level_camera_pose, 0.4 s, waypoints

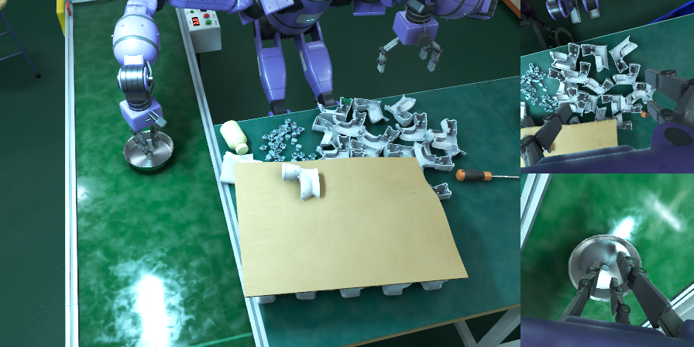R -315 1119 1016, 0 100 -1, -80 -1 -59, 25. L 419 934 1154, 0 100 0, 97 0 23, 128. Camera 1185, 1 78 63, 100 -1 0
R421780504500600499420499441025 L605733538500600500597500523128

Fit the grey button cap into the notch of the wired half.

R421788504500600500417500444025
